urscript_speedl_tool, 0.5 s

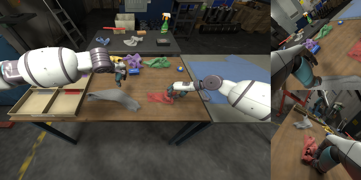R 262 581 423, -16 98 9, -87 -18 47, 1, tips 22 50 151, 29 71 153, 6 72 153. L -90 472 466, 0 100 -1, -29 -1 -96, 44, tips 22 -25 154, 30 -90 155, 6 -90 155. Base. Head 0 50. Camera 1407, 0 77 64, 100 0 0

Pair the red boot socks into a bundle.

speedl(in_tool([-0.001, 0.008, -0.030, 0.10, -0.04, -0.01]), a=5) # right
rq_move(255) # right
set_thumb([0.000, 0.000, 0.000]) # right
set_index([0.000, 0.000, 0.000]) # right
set_middle([0.000, 0.000, 0.000]) # right
speedl(in_tool([0.000, 0.000, 0.000, 0.00, 0.00, 0.00]), a=5) # left
rq_move(161) # left
set_thumb([0.000, 0.000, 0.000]) # left
set_index([0.000, 0.000, 0.000]) # left
set_middle([0.000, 0.000, 0.000]) # left
set_base([0.000, 0.000, 0.000])
set_head([0.00, 0.00])
